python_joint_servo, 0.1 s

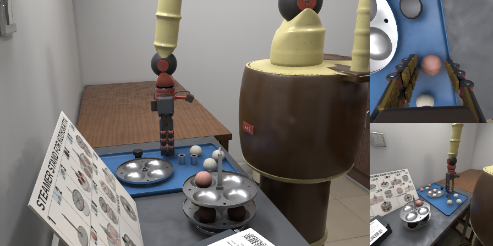R joints 23 24 50 98 2 8 -4, 417 -160 38, 0 0 -100, -34 -94 0, 54. Torso joints 362. Camera 799 912 490, -37 -88 -31, -92 39 -2
arm.servo_j([0.397, 0.414, 0.873, 1.715, 0.028, 0.140, -0.075])
arm.gripper.move(0.054)
torso.move(0.362)

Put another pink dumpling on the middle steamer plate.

arm.servo_j([0.399, 0.413, 0.873, 1.715, 0.029, 0.141, -0.078])
arm.gripper.move(0.036)
